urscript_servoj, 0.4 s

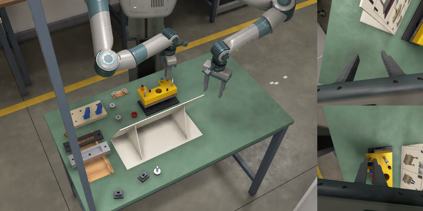R joints 67 0 -103 122 -116 92 26, 306 88 126, 0 0 -100, 99 14 0, 15. L joints 92 54 -113 123 79 -71 -148, 490 285 187, 0 0 -100, -61 -79 0, 68. Torso joints 898. Base. Camera 1651 -117 1506, -64 8 -77, 10 100 2
servoj([1.1760, 0.0081, -1.7952, 2.1284, -2.0301, 1.5995, 0.4462]) # right
rq_move(225) # right
servoj([1.6039, 0.9503, -1.9681, 2.1407, 1.3731, -1.2467, -2.5760]) # left
rq_move(120) # left
set_torso([0.898])
set_base([0.000, 0.000, 0.0000])

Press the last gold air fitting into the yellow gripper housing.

servoj([1.1666, 0.0073, -1.8026, 2.1111, -2.0344, 1.5904, 0.4341]) # right
rq_move(255) # right
set_base([0.000, 0.000, -0.0001])
